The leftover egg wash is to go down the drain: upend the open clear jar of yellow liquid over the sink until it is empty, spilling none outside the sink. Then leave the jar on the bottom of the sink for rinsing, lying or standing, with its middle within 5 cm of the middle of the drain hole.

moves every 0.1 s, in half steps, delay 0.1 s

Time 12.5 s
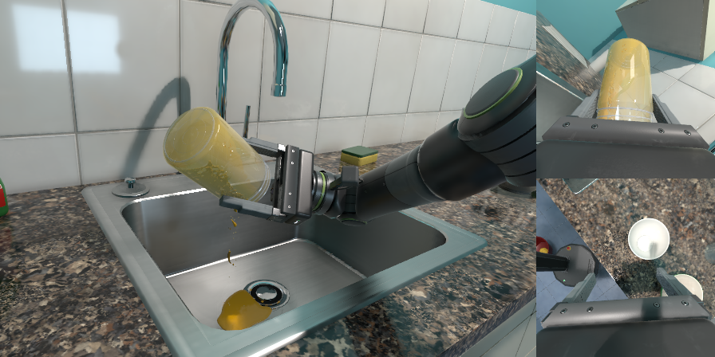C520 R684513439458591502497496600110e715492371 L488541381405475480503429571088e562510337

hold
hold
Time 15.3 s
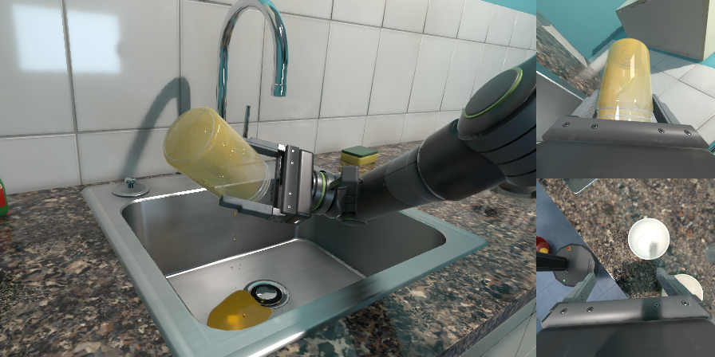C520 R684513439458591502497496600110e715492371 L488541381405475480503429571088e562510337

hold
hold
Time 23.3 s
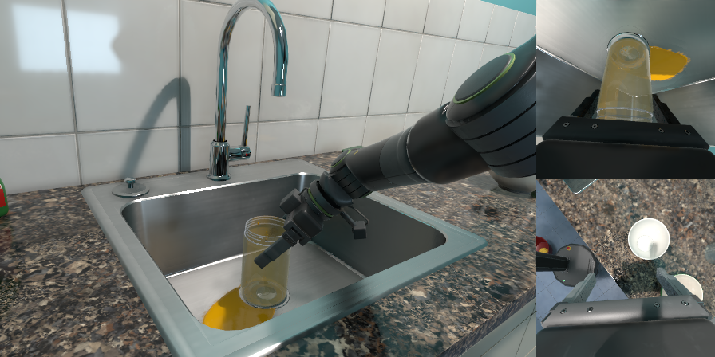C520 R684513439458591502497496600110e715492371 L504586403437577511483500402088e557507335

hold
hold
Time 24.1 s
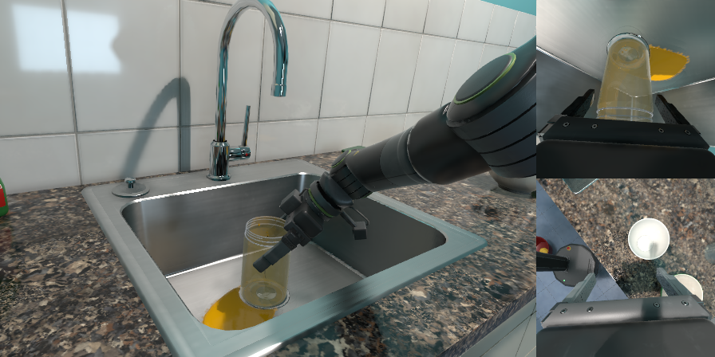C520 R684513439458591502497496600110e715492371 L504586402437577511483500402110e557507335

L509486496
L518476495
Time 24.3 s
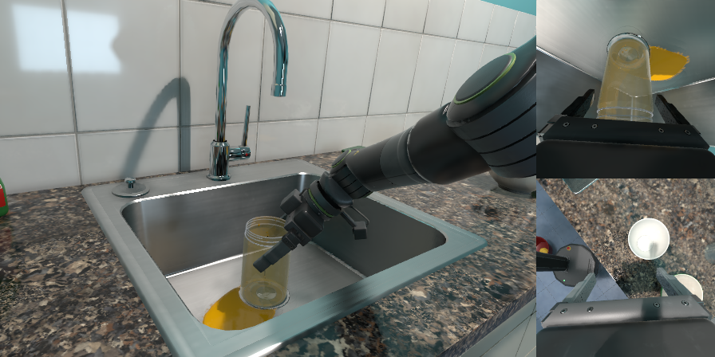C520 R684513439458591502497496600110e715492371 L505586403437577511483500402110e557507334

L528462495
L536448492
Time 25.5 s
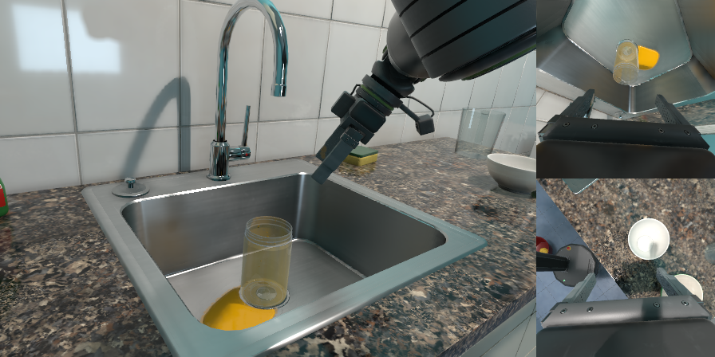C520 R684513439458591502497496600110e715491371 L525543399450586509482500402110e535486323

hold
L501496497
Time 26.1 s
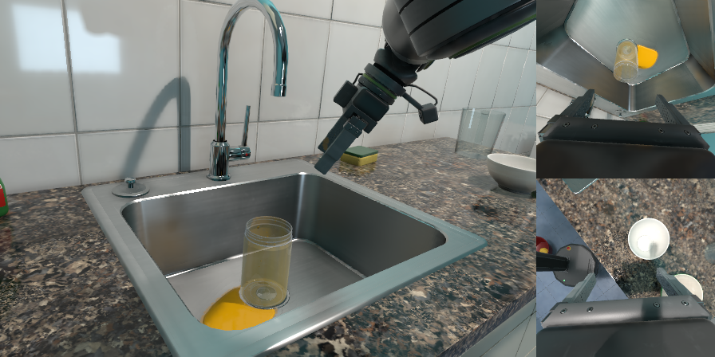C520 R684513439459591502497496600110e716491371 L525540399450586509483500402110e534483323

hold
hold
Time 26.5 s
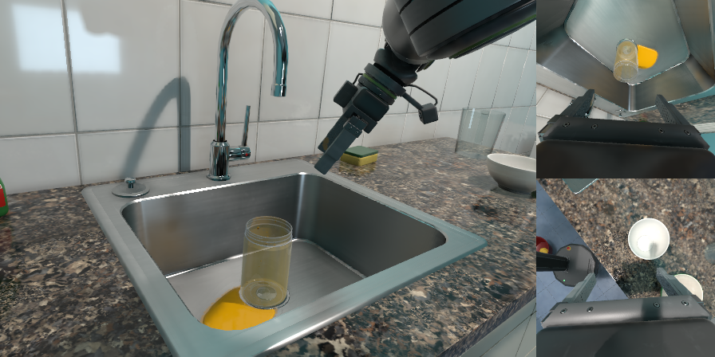C520 R684513439458591502497496600110e716492371 L525540399450586509483500402110e534483323

hold
hold
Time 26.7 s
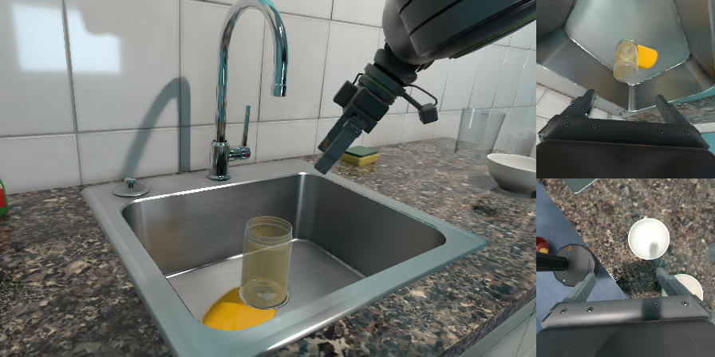C520 R684513439458591502497496600110e716492371 L525540399450586509483500402110e534483323

hold
hold
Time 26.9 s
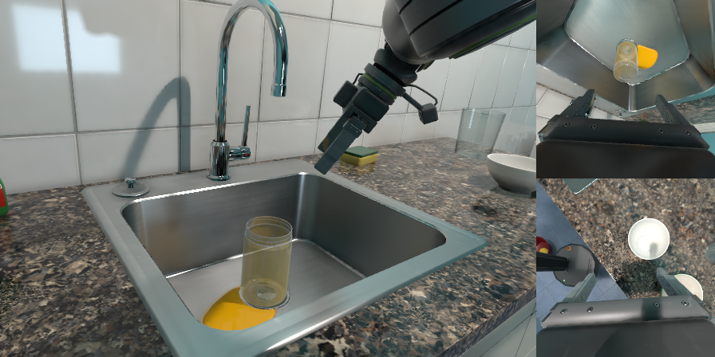C520 R684513439458591502497496600110e716492371 L525540399450586509483500402110e534483323

hold
hold
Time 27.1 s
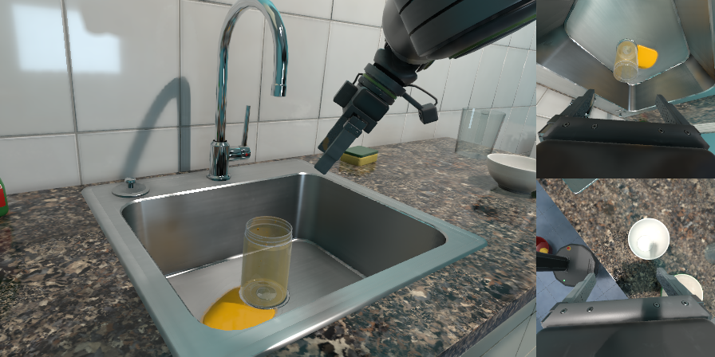C520 R684513439458591502497496600110e716492371 L525540399450586509483500402110e534483323

hold
hold
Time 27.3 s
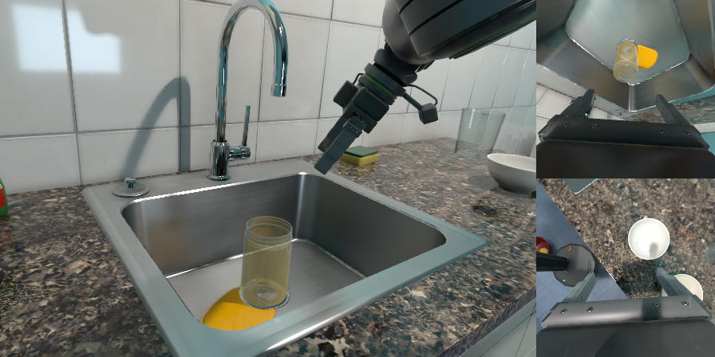C520 R684513439458591502497496600110e716491371 L525540399450586509483500402110e534483323

done
